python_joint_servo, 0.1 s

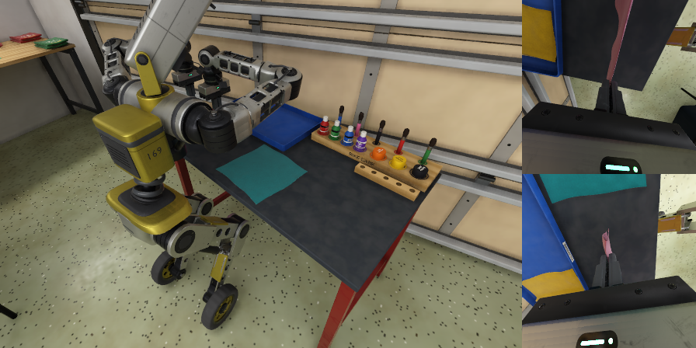R joints 95 9 -78 112 100 -100 23, 294 31 164, 0 0 -100, -99 16 0, 2. L joints 110 61 -93 130 -73 95 -30, 323 210 165, 0 0 -100, -99 16 0, 2. Torso joints 256. Base. Camera -348 -657 648, 60 45 -66, 58 -81 -3
right.servo_j([1.661, 0.155, -1.365, 1.952, 1.737, -1.739, 0.409])
right.gripper.move(0.002)
left.servo_j([1.913, 1.058, -1.620, 2.261, -1.282, 1.651, -0.521])
left.gripper.move(0.002)
torso.move(0.256)
base.move(0.000, 0.000, 0.000)

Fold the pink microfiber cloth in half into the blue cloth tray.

right.servo_j([1.660, 0.157, -1.365, 1.953, 1.737, -1.739, 0.407])
right.gripper.move(0.004)
left.servo_j([1.912, 1.054, -1.621, 2.260, -1.282, 1.652, -0.519])
left.gripper.move(0.005)
base.move(0.000, 0.000, -0.062)
